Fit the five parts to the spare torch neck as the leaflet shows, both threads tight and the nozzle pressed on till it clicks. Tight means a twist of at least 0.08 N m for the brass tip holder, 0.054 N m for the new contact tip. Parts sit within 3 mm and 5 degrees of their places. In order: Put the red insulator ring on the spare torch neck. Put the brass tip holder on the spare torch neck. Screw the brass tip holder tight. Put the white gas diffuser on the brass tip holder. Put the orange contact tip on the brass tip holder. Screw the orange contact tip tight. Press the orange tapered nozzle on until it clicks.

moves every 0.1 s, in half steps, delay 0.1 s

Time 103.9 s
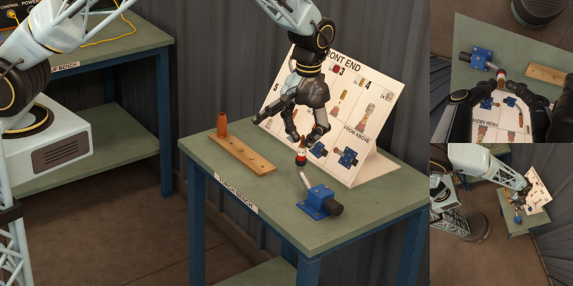C530 R555713619500600500421500561015t500480676i530624657m500518678r470624657e484570564

R500500500500402500500
R500500498500404500500t500504500m500497500
R500502500500404500500t500505500m500496500e514534451
R500500500500416500500
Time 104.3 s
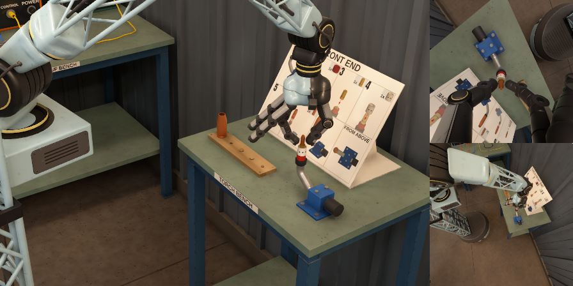C530 R555713619500600500400500494012t500481676i530624657m500517678r470624657e486575555

R500500500500442500500t500502500m500496500
Rt500499500m500496500
R498500502500508500500m500496500
R498500500500540500500t500505498i500499501m500494498
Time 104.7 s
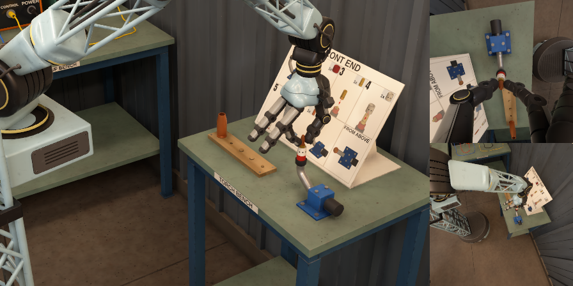C530 R555713619500600500408500461008t500482676i530624657m500514678r470624657e488580549

R500500502500572500500t500514494i500495505m500483492r500497503
R500500502500590500500t500522490i500493506m500473485r500493506
R500500502500596500500t500522490i500492507m500471484r500491508
R500498500500596500500i500491507m500470483r500492506
